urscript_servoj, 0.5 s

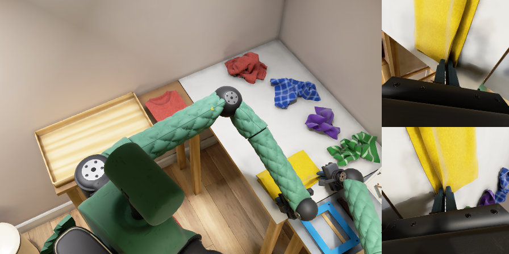R joints 69 55 -87 96 101 -46 -132, 822 -253 28, 19 58 -79, 25 75 61, 5. L joints 92 -8 -118 93 -94 99 -96, 602 -189 27, 19 58 -79, -24 -75 -62, 4. Torso joints 686. Base. Camera -148 -445 1620, 40 41 -82, 67 -74 -4
servoj([1.2118, 0.9660, -1.5181, 1.6774, 1.7642, -0.8052, -2.3079]) # right
rq_move(244) # right
servoj([1.6093, -0.1474, -2.0669, 1.6305, -1.6457, 1.7246, -1.6730]) # left
rq_move(245) # left
set_torso([0.686])
set_base([0.000, 0.000, 0.0000])

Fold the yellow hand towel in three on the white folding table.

servoj([1.2115, 0.9655, -1.5171, 1.6762, 1.7665, -0.8061, -2.3093]) # right
rq_move(207) # right
servoj([1.6096, -0.1481, -2.0662, 1.6301, -1.6442, 1.7259, -1.6736]) # left
rq_move(217) # left
set_base([0.000, 0.000, 0.0005])
